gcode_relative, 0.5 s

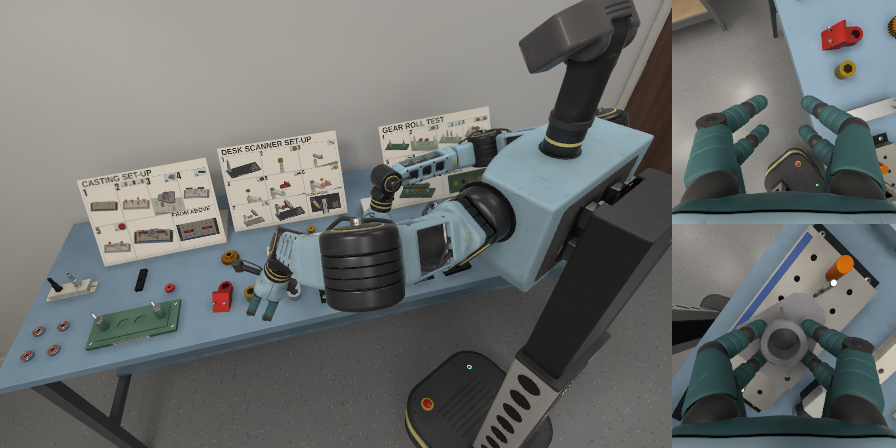R 385 175 952, -10 33 -94, 96 29 0, 33, tips 19 -25 131, 19 25 131, -19 24 131, -19 -24 131. L 343 540 1051, 31 35 -88, 75 -67 0, 34, tips 19 25 131, 19 -25 131, -19 -25 131, -19 25 131. Base. Camera -200 641 1740, 64 -38 -67, -58 -81 -9

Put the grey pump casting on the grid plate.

T1 G91 G1 X0.0 Y-0.4 Z-11.7 A0.0 B0.0 C0.0 S18.5
T1 M100 (middle) 0.0 -0.1 0.0
T2 G91 G1 X0.0 Y0.0 Z0.0 A0.0 B0.0 C0.0 S33.6
